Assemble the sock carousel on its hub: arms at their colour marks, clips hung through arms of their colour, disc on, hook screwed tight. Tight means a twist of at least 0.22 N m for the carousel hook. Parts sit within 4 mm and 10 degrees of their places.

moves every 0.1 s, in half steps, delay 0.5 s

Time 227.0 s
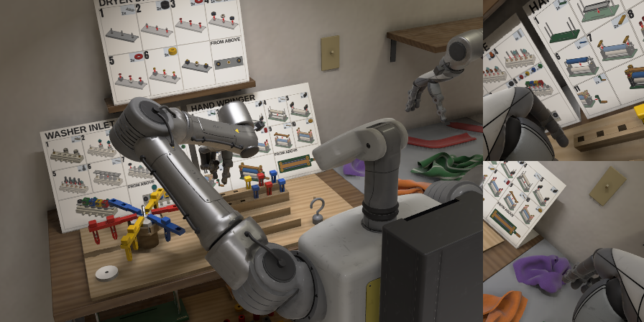C525 R623644616500600499454501589104t509490633i525612635m507613635r489613631e687636542 L475672596498600498560500420014t515471634i516428636m507453580r489457571e444598502

L522504503502510499500
hold
hold
L498498497502500499500
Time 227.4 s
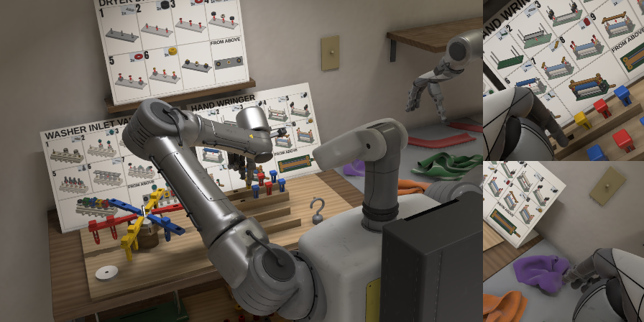C525 R623644616500600499454501589104t509490633i525612635m507613635r489613631e687636542 L493677601499600499536499407014t515471634i516428636m507453580r489457571e448601509

L499498498
hold
L499500498
L499512498
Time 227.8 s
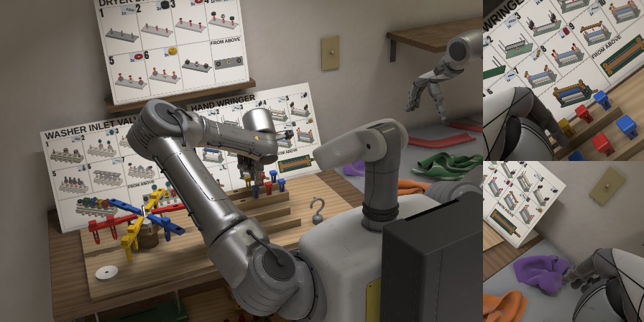C525 R623644616500600499454501589104t509490633i525612635m507613635r489613631e687636542 L497678602499600499529499404014t515471634i516428636m507453580r489457571e450603512

L498522501
L498524501
L500520500500498500500
L500512497
L500506497
